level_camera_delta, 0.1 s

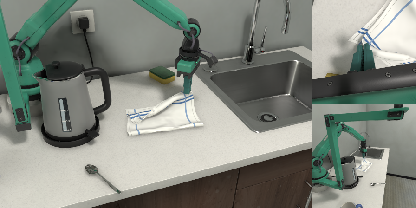R 110 586 1012, 0 100 0, -39 0 -92, 3. Camera 653, 0 54 84, 100 0 0

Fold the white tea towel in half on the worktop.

R506536517500508499498
